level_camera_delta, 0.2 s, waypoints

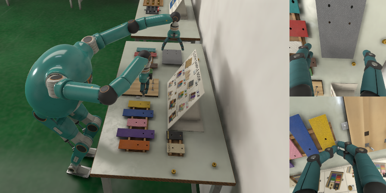R 5 885 1107, 0 100 0, 29 0 96, 0, tips 0 -8 145, 12 7 146, -12 3 146. L 214 861 1595, 0 100 0, 100 0 -7, 126, tips 0 76 146, 12 -74 147, -12 -74 147. Base. Camera 1813, 1 64 77, 100 -1 0

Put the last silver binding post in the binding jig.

R503502523500497500500t500503498i500497499m500499500 L500500500500500500500t500499500i500500500m500500500
